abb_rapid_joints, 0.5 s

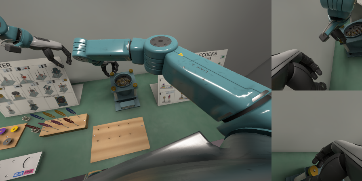R joints 98 -7 -96 55 58 -101 114, 602 -19 159, 1 0 -100, 59 -81 1, 32, tips 15 23 125, 21 70 126, 4 70 125. L joints 83 29 -45 68 77 -84 -24, 634 189 253, 0 0 -100, -59 80 0, 19, tips 15 -30 125, 21 -64 126, 4 -64 125. Torso joints 269. Base. Head -19 53. Camera 154 -24 535, 57 -20 -80, -33 -95 0
T_ROB_R: MoveAbsJ [97.9,-7.1,-95.7,55.3,58.3,-101.0,114.4], vmax, fine, tool0;
T_ROB_R: g_MoveTo 31.6;
T_ROB_R: Set_thumb [14.6,23.4,124.7];
T_ROB_R: Set_index [21.4,69.9,125.6];
T_ROB_R: Set_middle [3.8,70.0,124.9];
T_ROB_L: MoveAbsJ [83.3,29.4,-44.8,68.3,76.7,-83.9,-24.5], vmax, fine, tool0;
T_ROB_L: g_MoveTo 19.4;
T_ROB_L: Set_thumb [15.0,-29.8,124.5];
T_ROB_L: Set_index [21.2,-64.3,125.8];
T_ROB_L: Set_middle [3.7,-64.1,125.1];
Set_torso [268.7];
Set_base [0.0,0.0,0.0];
Set_head [-19.0,52.8];

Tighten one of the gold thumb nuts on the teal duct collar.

T_ROB_R: MoveAbsJ [99.8,11.8,-97.5,83.1,54.2,-76.5,83.9], vmax, fine, tool0;
T_ROB_R: g_MoveTo 31.4;
T_ROB_R: Set_thumb [14.6,23.5,124.8];
T_ROB_R: Set_index [21.1,70.6,125.2];
T_ROB_R: Set_middle [3.7,69.9,124.9];
T_ROB_L: MoveAbsJ [83.2,29.3,-44.8,68.1,76.7,-83.7,-24.6], vmax, fine, tool0;
T_ROB_L: g_MoveTo 19.5;
T_ROB_L: Set_thumb [15.0,-29.9,124.5];
T_ROB_L: Set_index [21.2,-64.7,125.8];
Set_torso [269.9];
Set_base [0.1,0.1,0.0];
Set_head [-18.8,52.8];
